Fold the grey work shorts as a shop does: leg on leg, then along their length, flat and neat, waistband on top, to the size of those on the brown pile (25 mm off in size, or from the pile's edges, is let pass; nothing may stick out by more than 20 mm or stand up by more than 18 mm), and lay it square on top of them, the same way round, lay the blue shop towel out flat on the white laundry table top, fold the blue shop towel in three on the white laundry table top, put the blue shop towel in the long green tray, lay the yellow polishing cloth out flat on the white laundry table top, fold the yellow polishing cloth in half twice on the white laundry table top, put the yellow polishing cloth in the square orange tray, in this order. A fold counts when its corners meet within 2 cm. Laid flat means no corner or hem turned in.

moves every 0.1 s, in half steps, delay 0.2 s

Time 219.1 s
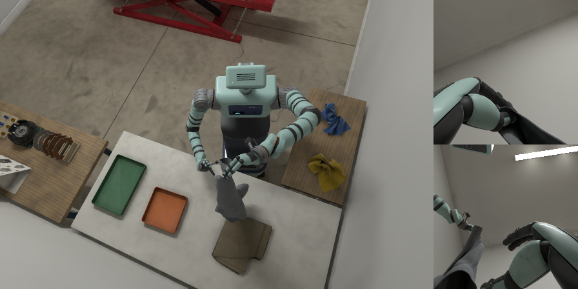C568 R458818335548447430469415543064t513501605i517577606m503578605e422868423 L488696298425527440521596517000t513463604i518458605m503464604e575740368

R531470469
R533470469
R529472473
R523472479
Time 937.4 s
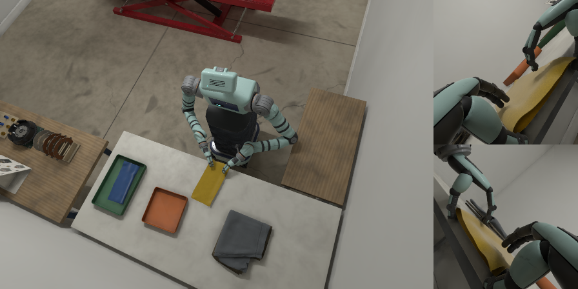C568 R449895369519572433521430431052t513507604i518571605m504572605e406899476 L477894356457582461560558555055t512495605i518427606m503427605e583878401

R501488502 L499490502e499490490
R501488502 L497490503
L499490502
R501494502
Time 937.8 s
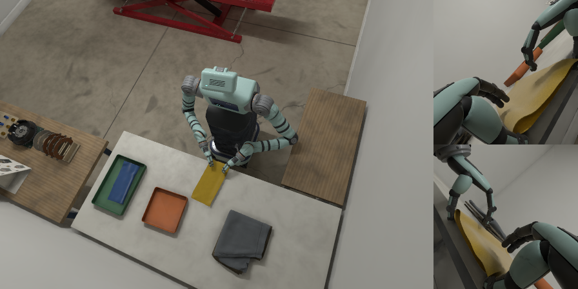C568 R450893369519572433521430432052t513507604i518571605m504572605e406899475 L477892356458582461560558555055t512495605i518427606m503427605e583876400

hold
hold
hold
R499496502 L498494501
R501494502 L498492501
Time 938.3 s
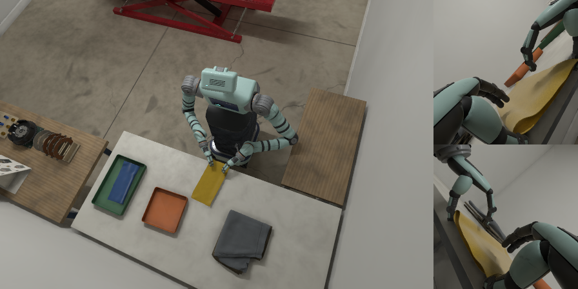C568 R450892369519572433521430432052t513507604i518571605m504572605e406899475 L477892357457582461560558555055t512495605i518427606m503427605e583876399

R501492502 L499492502
R501490504 L499490504
R501488504 L499490504
R501488504 L499490502
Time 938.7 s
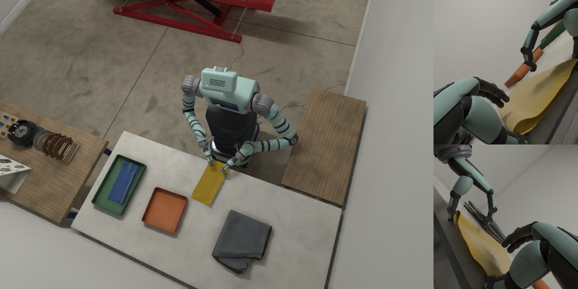C568 R450891369519572433521430431052t513507604i518571605m504572605e406899475 L477891356458582461560558555055t512495605i518427606m503427605e583876399

R501490502 L499492502
R502492501500502500500 L497492503
R504494499 L494492502
R504494499500504500500 L494492502
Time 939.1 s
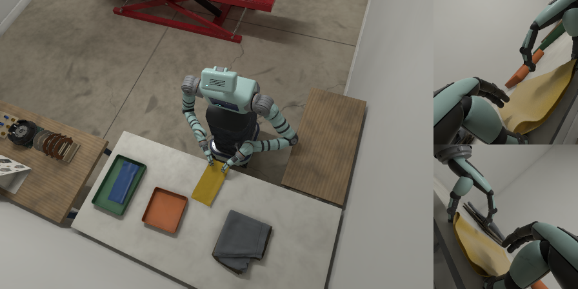C568 R450889369519572433521430431052t513507604i518571605m504572605e407899474 L476889357458582461560558555055t512495605i518427606m503427605e583875398

R506492498 L495494503
R506492498500502500500 L495496503
R504494499500502500500 L495496503
R502496499 L495496505
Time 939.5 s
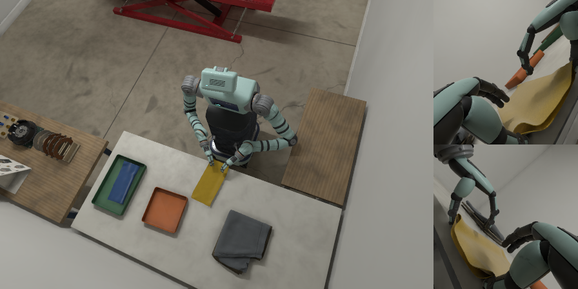C568 R451888368518572433519430431052t513507604i518571605m504572605e410899474 L475888357457582461560558555055t512495605i518427606m503427605e581876397

hold
hold
hold
R499498504t500503500i500498500m500498500 L502498501t500499500i500501500m500502500
R498500509t500508500i500492500m500493500 L505500505t500493500i500506500m500507500
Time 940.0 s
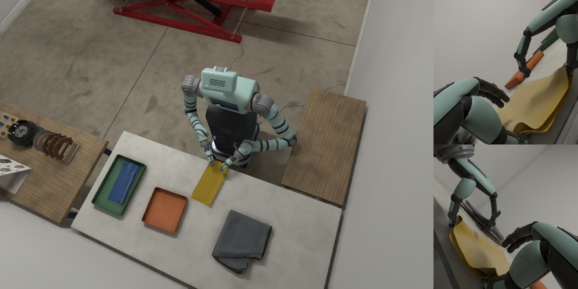C568 R452888368517572433519430431052t513507604i518571605m504572605e411900473 L475888357457582461560558555055t512495605i518427606m503427605e581877397

R498502509t500512500i500488500m500488500 L506502507t500489500i500511500m500512500
R498504507t500502500i500499500m500499500 L506504509t500489500i500511500m500511500
R498502507t500507499i500496500m500499500 L506502509t500495500i500505500m500505500
R500500506t500502500i500496500m500496500 L506500507t500497500i500504500m500503500
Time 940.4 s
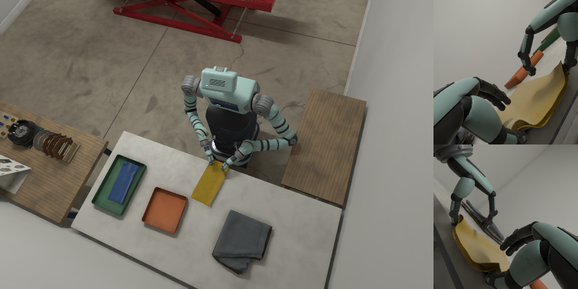C568 R451889369517572433519430431035t513516604i518562605m504563605e411900475 L476889358457582461560558555039t512487605i518435606m503436605e582876398

R500500506t500503500i500495500m500495500 L503500505t501500500m500501500
Rt500502500m500495500 Lt501493499i500507499m500503500
Rt500506499i500496499m500499499 Lt500499500i500502500m500501500
Rt500501500i500499500m500498500 Lt500499500i500499500
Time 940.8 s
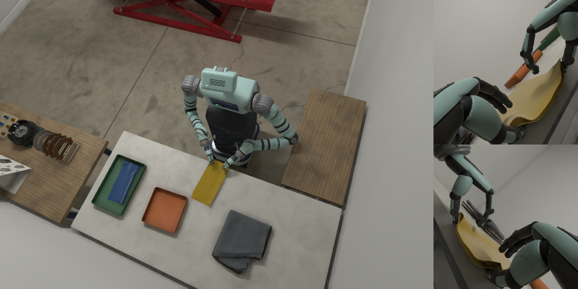C568 R451890370517572433519430431029t513518604i518559605m504561605e411900476 L477890359457582461560558555031t513483605i518440606m504440605e583876400

Rt500502500i500498500
Rt500498501i500501501m500500501 Lt500496500i500505500m500504500
R499500504t500503500i500496500m500496500 L503498505t500495500m500505500
R498504507t500504500i500495500m500495500 L506500507t500495500i500506500m500505500
R498504509i500495500m500495500 L506500509t500495500i500506500m500505500
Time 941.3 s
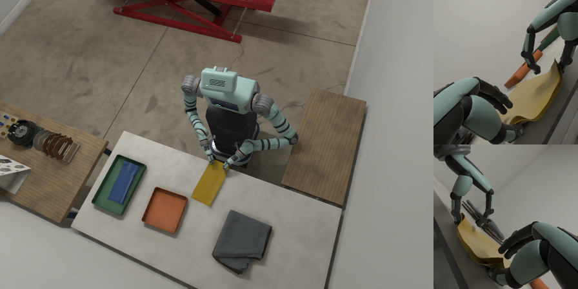C568 R451890370517572433519430431025t513521604i518557605m504559605e411900476 L477890359457582461560558555026t513481605i518442606m504442605e583876400

R498502507t500504500i500495500m500495500 L506500509t500496500i500506500m500505500
R498500507i500495500m500495500 L506502507t500495500i500506500m500505500
R498500509t500503500i500495500m500495500 L506502507t500495500i500506500m500505500
Rt500503500i500495500m500495500 Lt500495500i500506500m500505500
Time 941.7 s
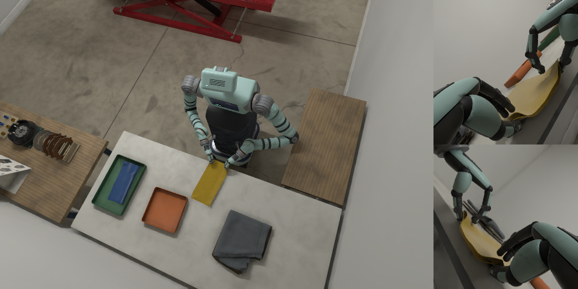C568 R451891371517572433519430431015t513525604i518552605m504553605e411900478 L478891360457582461560558555012t513474605i518450606m504448605e584876402

Rt500504500i500494500m500495500 Lt500495500i500507499m500505500
Rt500504500i500494500m500495500 Lt500495500i500507498m500505500
Rt500504500i500494499m500495500 Lt500494500m500506500
Rt500504500i500494498m500494500 Lm500506499
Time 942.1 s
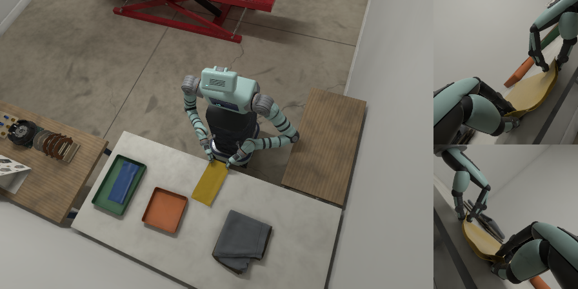C568 R451891372517572433519430431005t513529604i518546606m504547605e410900479 L479891361457582461560558555001t513469605i518456606m504454606e585876403

Rt500505500m500494499 Lt500493498m500503498
Rt500503499i499497499m500498499 Lt501485495i498510496m500505497
Rt501512496i498492497m500496497 Lt502478492i497515494m501508496
Rt501519493i498487494m500494496 Lt502475490i497517493m501509496
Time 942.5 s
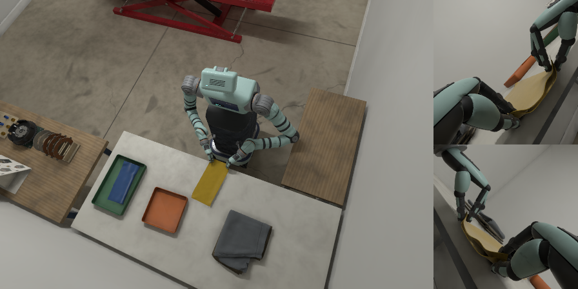C568 R451891372517572433519430431000t513529605i519542605m504542606e410900479 L479891361457582461560558555000t513470606i519457606m503457606e585876403

Rt502522491i498485493m501492496
Lm500509495
hold
Rt502522491
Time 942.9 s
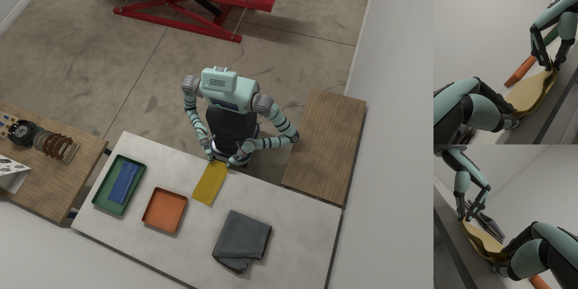C568 R451891372517572433519430431000t512530605i516542605m503541605e410900479 L479891361457582461560558555000t513469606i519459605m504457607e585876403

hold
hold
R499490504502502499500 L501490504502502499500
R500484506504502499500 L502482506
R500476506508502498500 L502474506504504499500
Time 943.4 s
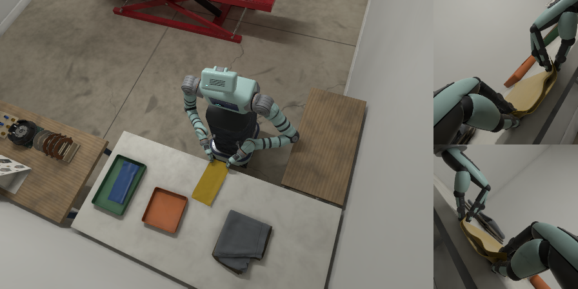C568 R451891372517572433518431430000t513530605i518541605m506542606e410900479 L479891361457582461560558555000t513469606i519459605m503457606e585876403

R499470504510502497500 L503470503506504498500
R499466504512502497500 L503468503508504500500
R497466505512502497500 L501468504508506500500
R499466504512502497500e497498466 L501468504506506500500
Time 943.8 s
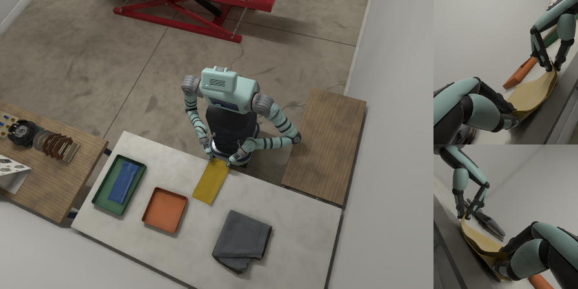C568 R451886373517576437516435426000t513530605i518541605m506542606e412900477 L480886362457583465562555556000t513469606i519458605m503457606e587872399

R501466502512502497500e488496455 L501468502506504500500
R500466500512502497500e493494456 L500468500508504498500
R498466501510502497500e490492455 L499466498510502497500
R498462501510500497500e483488451 L499464496510500497500e491492482
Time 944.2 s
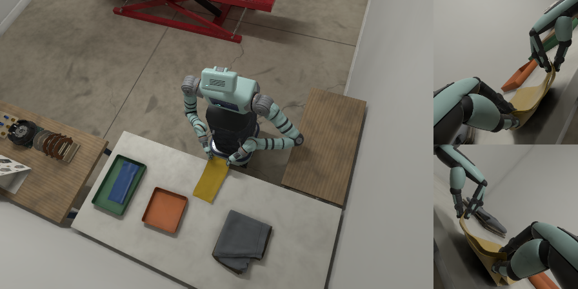C568 R451879373518581444513442420000t513530605i518541605m506542606e412900469 L480879362456585472564552556000t513469606i519458605m503457606e588866393

R499462496510500497500e477484444 L499464496509500496500e475532500
R498464494509500496500e475480444 L497464495509500496500e474526494
R497466495509500496500 L494466493509500496500
R494472493510500497500 L492472492509500496500
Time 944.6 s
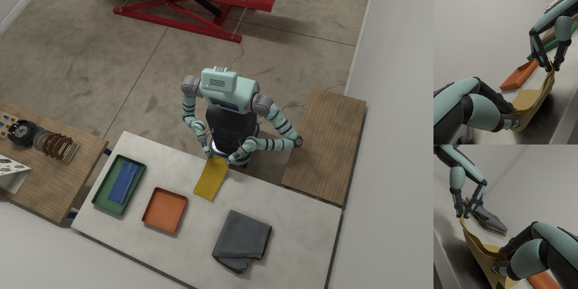C568 R451872373520584450511448416000t513530605i518541605m506542606e408897458 L480872361458588479566546560000t513469606i519458605m503457606e586865390

R494476491510500497500 L492476492510500497500
R491480490510500497500e493484465 L493478489510500497500
R491484488511500495500e481480466 L493482487510500497500
R490486484511500495500e474476463 L489484482509500496500
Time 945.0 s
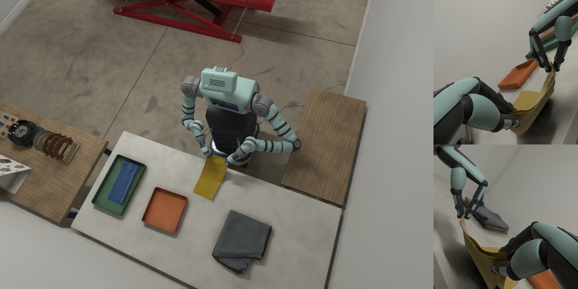C568 R449867371523587457510454412000t513530605i518541605m506541606e408894449 L479867359461591486567539563000t513469606i519458605m503457606e582861383

R489488480509500496500 L488486478511500495500
R487488474510500497500 L487490472512500497500
R487488472512500497500 L486490471510500497500
R488492478509500496500 L490492476507500496500
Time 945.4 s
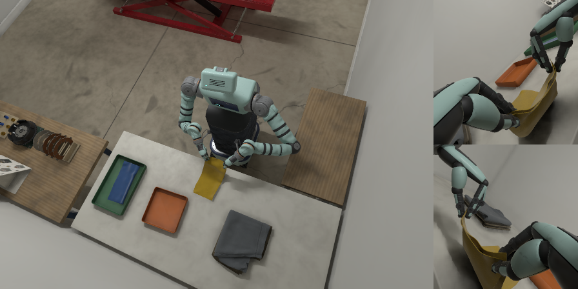C568 R447865366526590464509461408000t513530605i518541605m506541606e404889442 L476864354464593493568531566000t513469606i519458605m503457606e579856377

R490496486505500497500 L492496484505500497500
L496496493
R498496501
hold
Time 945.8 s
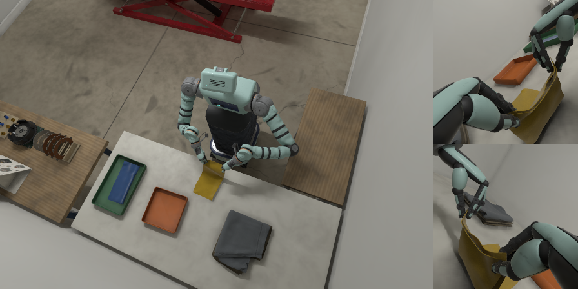C568 R445864362528591470508467406000t513530605i518541605m506541606e403886436 L474863349466594499569526567000t513469606i519458605m503457606e576853373

hold
R497498497502502499500 L495498495502500499500
R491498490504502499500 L491498488504500499500
R487496483506502498500 L489498482506502498500
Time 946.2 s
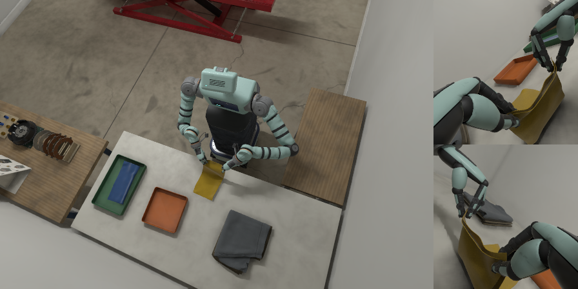C568 R445864362528591470508467406000t513530605i518541605m506541606e403886436 L474863349466594499569526567000t513469606i519458605m503457606e576853373

R486498477508502498500 L486498479507502496500
R486500477507502496500 L484496477509502496500
R486500477507502496500 L484496477510500497500
R486500477507502496500 L486498477507500496500
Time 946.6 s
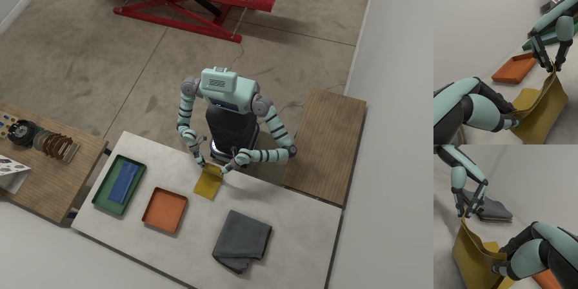C568 R442864357529592474506472404000t513530605i518541605m506541606e402884433 L471864344468595504571521568000t513469606i519458605m503457606e572852370

R488500478507502496500 L486500477507502496500
R488498478508502498500 L486500477508502498500
R491498480508502498500 L486500477508502498500
R489500480507502496500 L486500477507502496500
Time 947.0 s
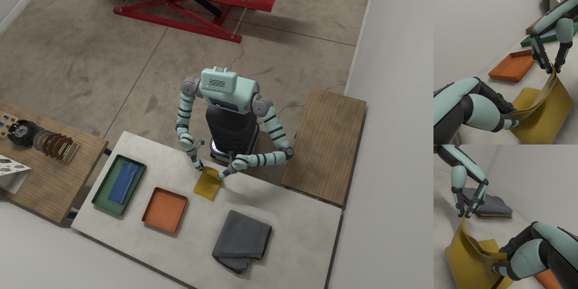C568 R439865351532593480504477403000t513530605i518541605m506541606e401881430 L468864339471595511572514568000t513469606i519458605m503457606e567850367

R486504479507502496500 L486500477507502496500
R486504479508502498500 L486502479505500497500
R489506480508502498500 L488504476505500497500
R489506480505502497500 L487508474508502498500
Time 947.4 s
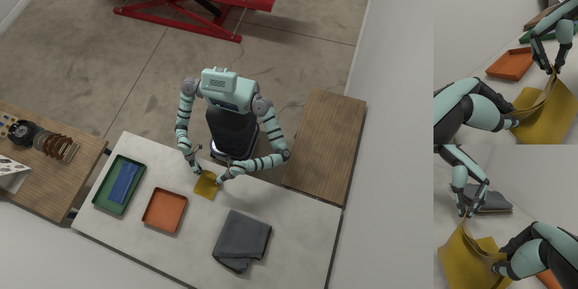C568 R437866346534593485502484401000t513530605i518541605m506541606e401878426 L465865333473595517573508568000t513469606i519458605m503457606e562849364

R489508480505502497500 L487512474508502498500
R487510483508502498500 L488512476505502497500
R489510482507502496500 L488512478505502497500
R489510480507502496500 L488512478507500496500
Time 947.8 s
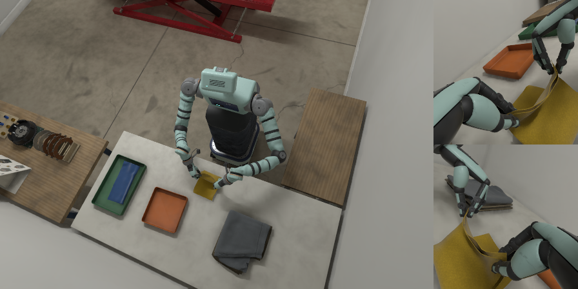C568 R434868341536593490501489401000t513530605i518541605m506541606e400875424 L462867327476594523574502567000t513469606i519458605m503457606e556848362

R489510480506502498500 L489512480507500496500
R489512480506502498500 L489512480505502497500
R489512482505502497500 L489512482505502497500
R490514484505502497500 L489514482505500497500
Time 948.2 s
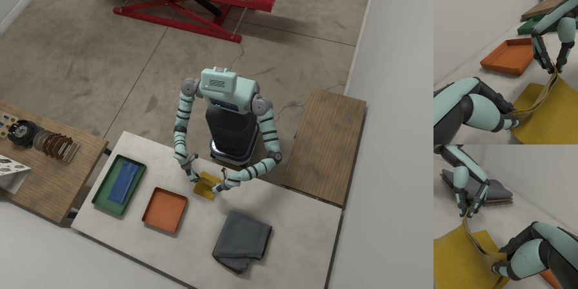C568 R432871337538592495499495400000t513530605i518541605m506541606e400873421 L459871322479593529575496566000t513469606i519458605m503457606e550848360

R490516484506502498500 L487516483504500499500
R492518484506502498500 L490518484504500499500
R492520486505502497500 L492518484505500497500
R492520486503502497500 L492518486505500497500
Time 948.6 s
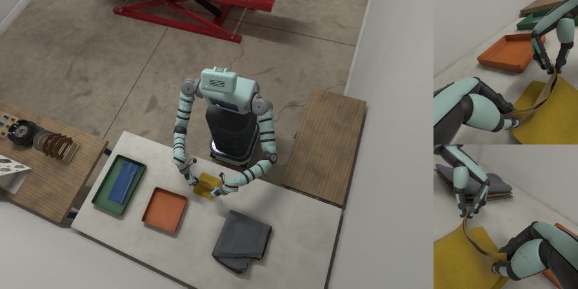C568 R429875332540592499498500400000t513530605i518541605m506541606e401871419 L457875318481592533576492565000t513469606i519458605m503457606e543848359

R491518488504502499500 L493518487503500497500
R494514491504500499500 L496514491503502497500
R497510495504500499500 L497506497
L498500501
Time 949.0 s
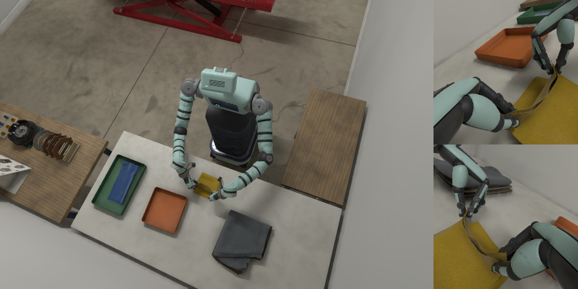C568 R427880329542591503497504400000t513530605i518541605m506541606e402869418 L455880314483591538576487564000t513469606i519458605m503457606e537848359

L501498502
hold
hold
hold
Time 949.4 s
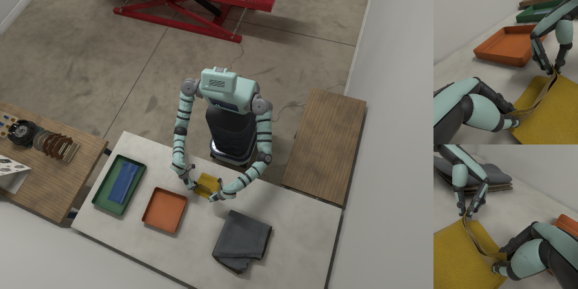C568 R427882328542591504497506400000t513530605i518541605m506541606e402868417 L455881314484591538576487564000t513469606i519458605m503457606e535848359

R498500501 L498500501502500499500
R497502497501500498500 L496504499
R497504495503500497500 L495508497503500497500
R496506493504500499500 L495512495
R494508491504500499500 L494512493504498499500
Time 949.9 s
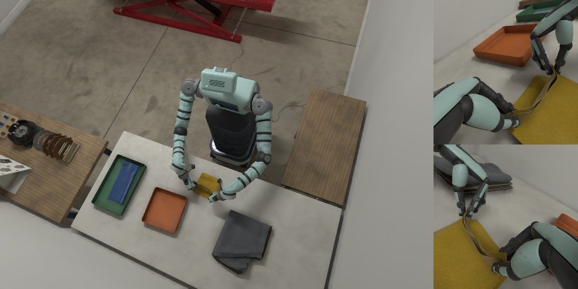C568 R427882328543590504497506400000t513530605i518541605m506541606e402868417 L454882313484591539576486563000t513469606i519458605m503457606e534848359

R494508493504500499500 L495510495504498499500
R494508493503500497500 L497510495505500497500
R494508491505500497500 L498510492505500497500
R494512491508498498500e498474484 L497510495505498497500
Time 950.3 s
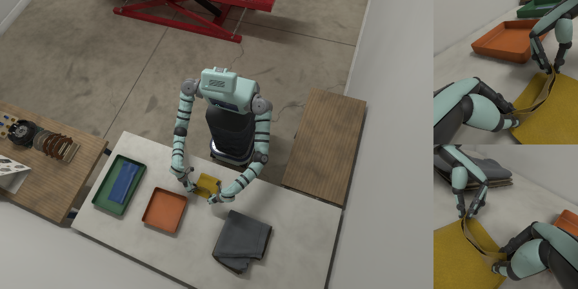C568 R426885325544589508497510401000t513530605i518541605m506541606e403866415 L453885311485590542575483563000t513469606i519458605m503457606e529848359

R496512493508498498500 L497510497505498497500
R497508497 L498508499505498497500
R498504501502500499500 L498502501503498497500
R499502502
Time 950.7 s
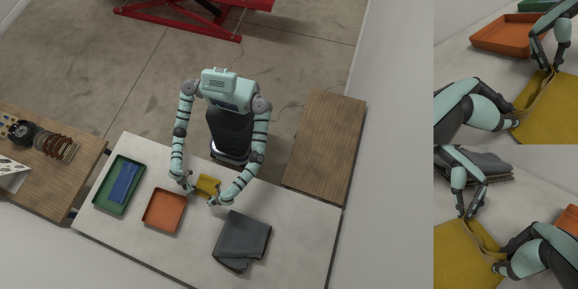C568 R424888323546588513499515401000t513530605i518541605m506541606e403862412 L452888309487588546575477563000t513469606i519458605m503457606e523846359

hold
R501496502500500500500 L502498506
hold
R501496504 L501496504
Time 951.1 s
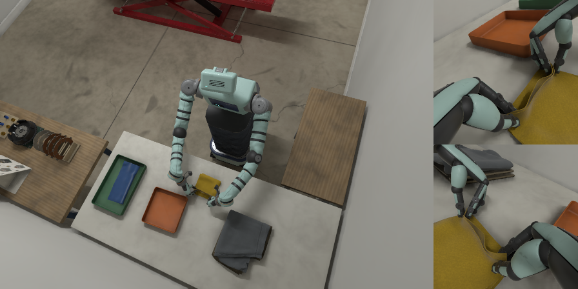C568 R424889323547587514499516401000t513530605i518541605m506541606e403861411 L452889309488587548574475563000t513469606i519458605m503457606e521845359

hold
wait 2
Rt502521492i498487494m498494496 Lt502477490i497514493m501508495
Rt501512496i499496498m498499498 Lt501486494i498506497m500501497
Rt501500498i500508500m499509499 Lt500501498i499494499m500492499
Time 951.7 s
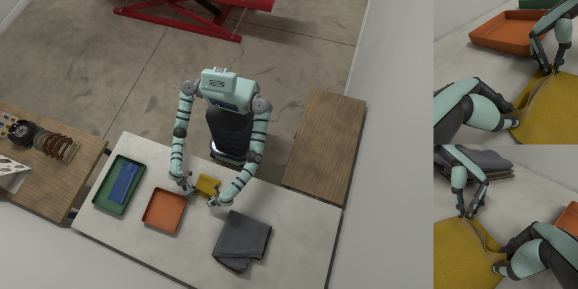C568 R424889323547587514499516401000t513530605i518541605m506541606e403861411 L452889309488587548574476563000t513469606i519458605m503457606e521845359

Rt500494500i500513501m500512500 Lt500508499i500489500m500488500
Rt500493500i500514500m500512500 Lt500509500i499488500m500489500
Ri500508500 L501496504i500492500m500494500
Rm500503500 Lt500503500i500497500
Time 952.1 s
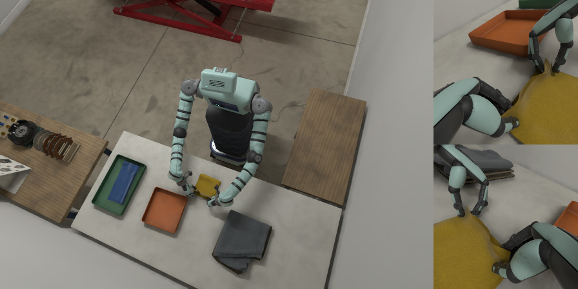C568 R424889323547587514499516401010t513528604i518550606m504550605e403861411 L452889309488587548574475563010t513472604i518450605m503448605e521845359

hold
R501494502i500499500 Li500501500m500501500
R501492502 L501494504i500501500
R501492504 L501490504
R501492502 L502490506
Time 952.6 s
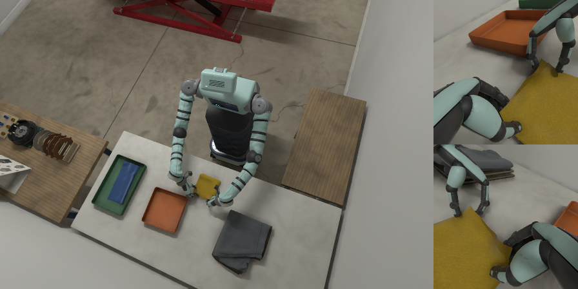C568 R424889323547587514499516401019t512524604i518555605m504555605e403861411 L452889309488587548574475563019t513476604i518445605m503445605e521845359

R501490502 L502490506
R501486502 L503488503
R499482502 L502482501
R499478502 L501478502
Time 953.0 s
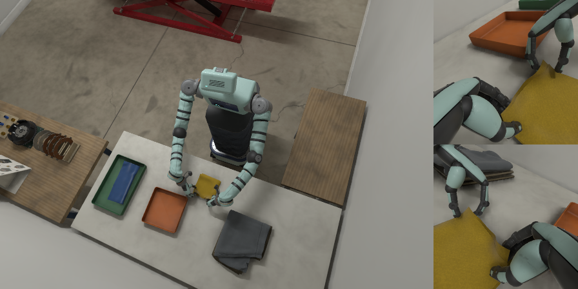C568 R424888322547587514499516401019t512524604i518554605m504555605e403860411 L452888309488587548574475563018t513476604i518446605m503446605e521845359

R499476502 L501476502
R499476502 L501476502
R497476503498498501500 L503476503496502501500
R496474509489494507500 L508474506487504505500
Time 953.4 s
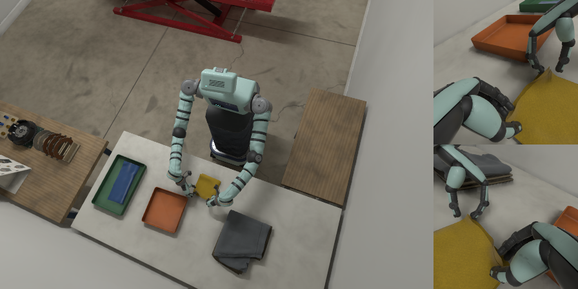C568 R424884322547587514499516401019t512524604i518554605m504555605e403859410 L452884308488587548574476563018t513476604i518446605m503446605e521843359

R494470516483492513500 L515470509479506508500
R489470528481492515500 L528468513475508509500
R485470537481490515500 L538470519473510509500
R484472541479490516500 L541472524473510509500
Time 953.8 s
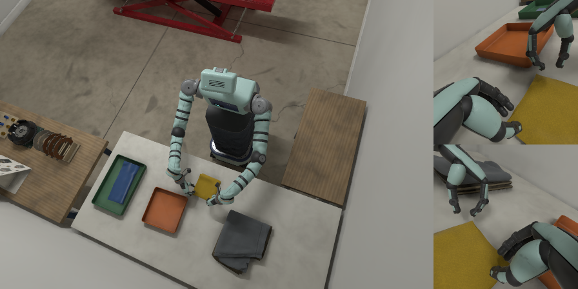C568 R423879323542590509502509400019t512524604i518554605m504555605e400860412 L453879309486591540576484563018t513476604i518446605m503446605e528844358

R485478545482490517500 L544476526475508509500
R485484547484494517500 L548480525475508507500
R487488547486498516500 L548484525476508504500
R490492550488502518500 L550486524478506502500
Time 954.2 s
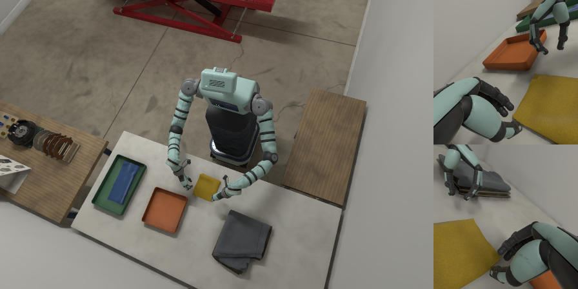C568 R419874331529596497508495401019t512524604i518554605m504555605e394867419 L462874312482596521581502559018t513476604i518446605m503446605e546849360

R491494554488504518500 L554488525478504502500
R494494557490506517500 L558486532478504502500
R496496563491506519500 L561486536477504500500
R495496567491506519500 L563488537477504500500
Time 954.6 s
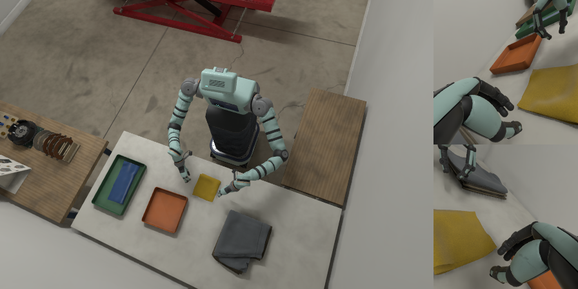C568 R417872342515598486509485402019t512524604i518554605m504555605e390873428 L474872317480598503583515554018t513476604i518446605m503446605e562852365

R497496559491506515500 L556490531482502501500
R498498532 L529494517
hold
hold
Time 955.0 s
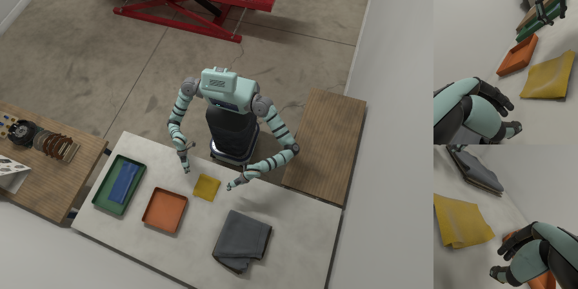C568 R416871355501598478506478403019t512524604i518554605m504555605e386878438 L487869324479597487584525549018t513476604i518446605m503446605e578851374

hold
R509504496496500501500t500496500i500504500m500503500
R520510491490500501500
R528518482483500498500t500497500
